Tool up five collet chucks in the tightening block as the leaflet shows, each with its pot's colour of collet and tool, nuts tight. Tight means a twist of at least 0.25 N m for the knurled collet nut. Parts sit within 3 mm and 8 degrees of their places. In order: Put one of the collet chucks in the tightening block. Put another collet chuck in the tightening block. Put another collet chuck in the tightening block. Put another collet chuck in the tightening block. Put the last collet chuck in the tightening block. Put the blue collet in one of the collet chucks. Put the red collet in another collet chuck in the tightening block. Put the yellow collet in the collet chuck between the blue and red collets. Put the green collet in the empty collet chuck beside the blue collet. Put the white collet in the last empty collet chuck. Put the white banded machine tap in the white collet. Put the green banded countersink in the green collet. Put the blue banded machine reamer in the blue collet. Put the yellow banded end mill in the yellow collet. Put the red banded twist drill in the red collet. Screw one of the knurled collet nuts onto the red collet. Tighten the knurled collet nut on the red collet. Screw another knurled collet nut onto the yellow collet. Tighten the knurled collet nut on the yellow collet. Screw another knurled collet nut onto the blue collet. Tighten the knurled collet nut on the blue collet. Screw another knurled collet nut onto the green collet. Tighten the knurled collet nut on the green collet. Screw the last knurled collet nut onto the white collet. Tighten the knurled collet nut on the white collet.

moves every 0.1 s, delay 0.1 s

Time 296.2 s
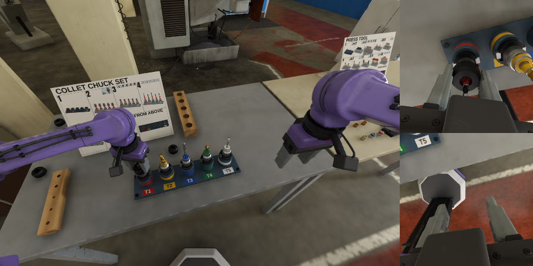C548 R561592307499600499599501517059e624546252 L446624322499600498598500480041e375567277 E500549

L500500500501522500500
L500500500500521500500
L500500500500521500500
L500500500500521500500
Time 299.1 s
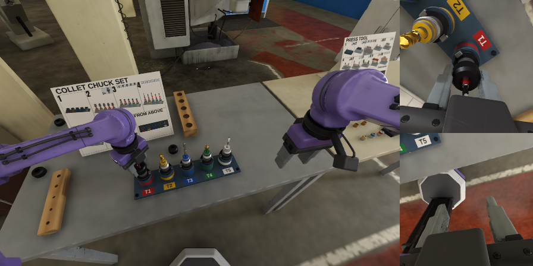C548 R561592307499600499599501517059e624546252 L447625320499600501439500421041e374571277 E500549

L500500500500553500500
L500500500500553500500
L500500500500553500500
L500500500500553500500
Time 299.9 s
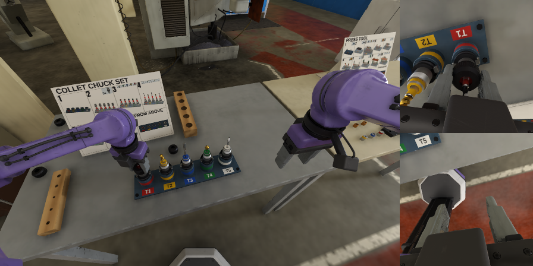C548 R561592307499600499599501517059e624546252 L446625320501600501402500522041e375573277 E500549

L500500501500553500500
L500500501500553500500
L500500500500553500500
L500500500500554500500
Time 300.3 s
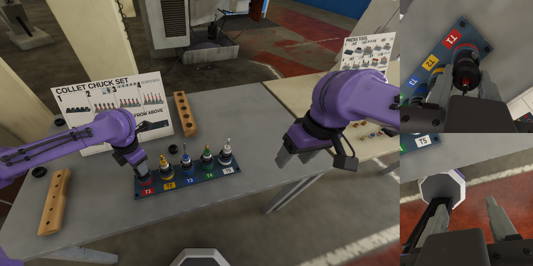C548 R561592307499600499599501517059e624546252 L445625321501600501430500571041e375574278 E500549

L500500500500547500500
L500500500500535500500
L500500500500523500500
L500500500500515500500
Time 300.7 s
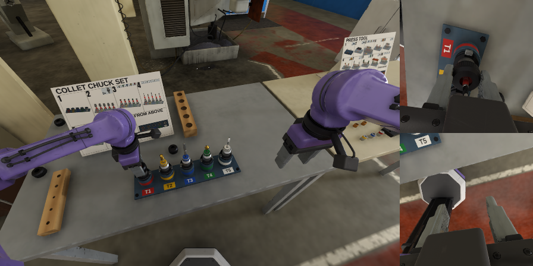C548 R561592307499600499599501517059e624546252 L445625321502600500470500595041e375575277 E500549

L500500500500512500500
L500500500500512500500
L500500500500512500500
L500500500500512500500
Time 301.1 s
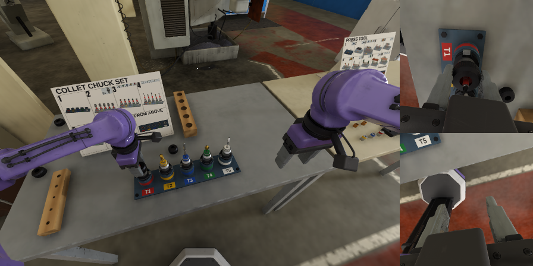C548 R561592307499600499599501517059e624546252 L445625321502600500489500599041e374575277 E500549

L500500500500511500500
L500500500500511500500
L500500500500511500500
L500500500500511500500
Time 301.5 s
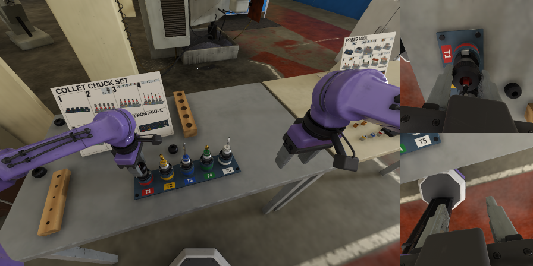C548 R561592307499600499599501517059e624546252 L445625321502600500502500600041e374576277 E500549

L500500500500511500500
L500500500500511500500
L500500500500510500500
hold
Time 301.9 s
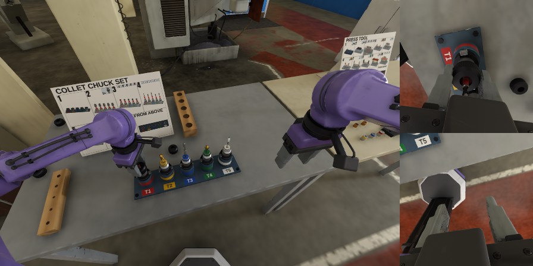C548 R561592307499600499599501517059e624546252 L445625321501600499514501599041e375581277 E500549

hold
hold
hold
hold
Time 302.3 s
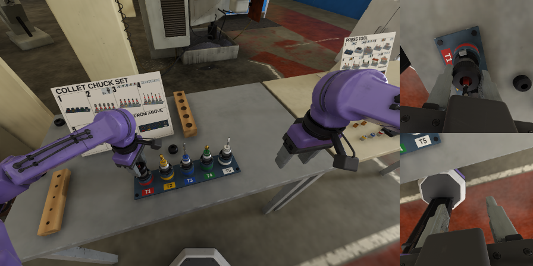C548 R561592307499600499599501517059e624546252 L445625321501600499519501598041e376586278 E500549

L500500500500500500521
hold
hold
hold
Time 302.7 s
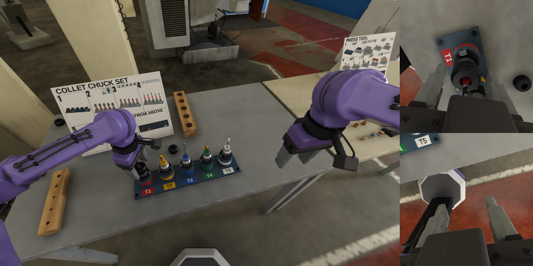C548 R561592307499600499599501517059e624546252 L445625321501600499519501598062e376586278 E500549

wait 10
L500500500500493500500
L500500500500481500500
L500500500500469500500
L500500500500461500500
L501500499500458500500
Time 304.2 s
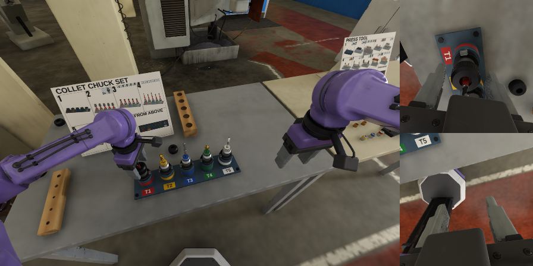C548 R561592307499600499599501517059e624546252 L445625321501600499505500600062e376585278 E500549

L501500499500457500500
L501499500500457500500
L500499500500457500500
L500500500500456500500
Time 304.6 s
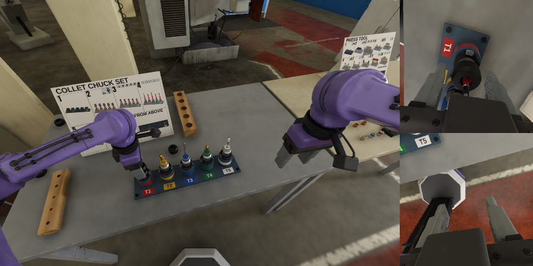C548 R561592307499600499599501517059e624546252 L445625321501600500460501592062e375582278 E500549

L499500500500456500500
L500500500500457500500
L500500500500457500500
L500500500500457500500
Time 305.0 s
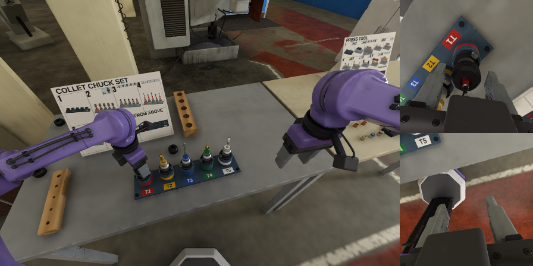C548 R561592307499600499599501517059e624546252 L445625320501600500423501564062e375578278 E500549

L500500500500457500500
L500500500500457500500
L500499500501457500500
L500499500501457500500
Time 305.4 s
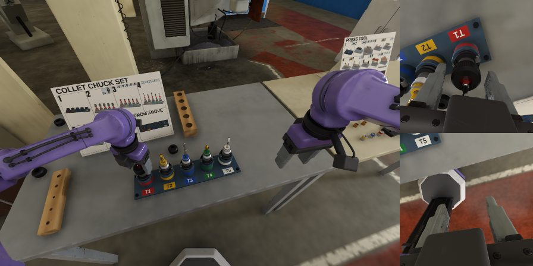C548 R561592307499600499599501517059e624546252 L446625320501600501404501528062e375576277 E500549

L500500500500457500500
L500500500500457500500
L500500500500457500500
L500500499500457500500
